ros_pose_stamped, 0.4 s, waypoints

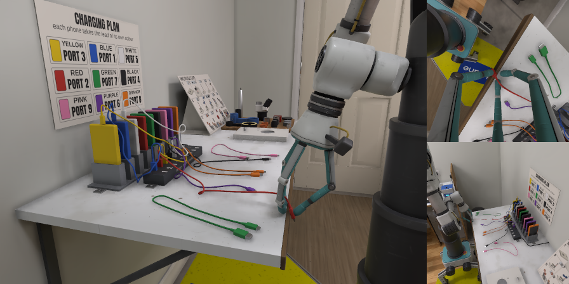R 232 24 13, 26 -1 -97, 97 0 26, 18, tips 0 -19 199, 12 6 199, -12 7 199. Base. Camera 214 562 286, 30 -92 -25, -95 -30 -2
pose: {position: {x: 0.2321, y: 0.0235, z: 0.0126}, orientation: {x: 0.700, y: 0.702, z: 0.091, w: 0.096}}
gripper: {position: 0.0176}
thumb: {thumb_x: 0.0000, thumb_y: -0.0187, thumb_z: 0.1994}
index: {index_x: 0.0115, index_y: 0.0064, index_z: 0.1992}
middle: {middle_x: -0.0119, middle_y: 0.0068, middle_z: 0.1994}
base: {forward: 0.0000, left: 0.0000, turn_left: 0.000}

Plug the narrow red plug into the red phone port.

pose: {position: {x: 0.2338, y: 0.0234, z: 0.0120}, orientation: {x: 0.700, y: 0.701, z: 0.092, w: 0.096}}
gripper: {position: 0.0000}
thumb: {thumb_x: 0.0000, thumb_y: -0.0059, thumb_z: 0.1990}
index: {index_x: 0.0052, index_y: 0.0033, index_z: 0.1991}
middle: {middle_x: -0.0058, middle_y: 0.0030, middle_z: 0.1993}
base: {forward: -0.0001, left: 0.0000, turn_left: 0.000}
